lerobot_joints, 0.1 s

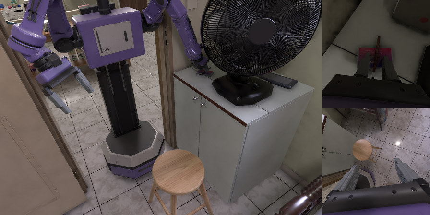R joints 151 -5 -21 88 63 -72 134, 590 -285 1058, 29 32 -90, 52 -84 -13, 94. L joints 130 -8 -28 132 110 14 155, 281 491 809, -18 58 -80, 96 29 -1, 33. Torso joints 695. Camera 1197 -291 1397, -72 36 -59, 49 87 -8
{"right_j1.pos": 151.4, "right_j2.pos": -4.6, "right_j3.pos": -21.2, "right_j4.pos": 88.3, "right_j5.pos": 62.5, "right_j6.pos": -71.7, "right_j7.pos": 134.5, "right_grip.pos": 100, "left_j1.pos": 129.7, "left_j2.pos": -7.9, "left_j3.pos": -27.8, "left_j4.pos": 132.4, "left_j5.pos": 110.3, "left_j6.pos": 14.1, "left_j7.pos": 155.5, "left_grip.pos": 35, "t1.pos": 695.2}

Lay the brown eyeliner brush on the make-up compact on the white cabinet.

{"right_j1.pos": 151.5, "right_j2.pos": -4.5, "right_j3.pos": -21.2, "right_j4.pos": 88.3, "right_j5.pos": 62.5, "right_j6.pos": -71.7, "right_j7.pos": 134.4, "right_grip.pos": 100, "left_j1.pos": 139.9, "left_j2.pos": -5.5, "left_j3.pos": -23.7, "left_j4.pos": 134.9, "left_j5.pos": 112.2, "left_j6.pos": 23.8, "left_j7.pos": 145.6, "left_grip.pos": 44, "t1.pos": 695.2}
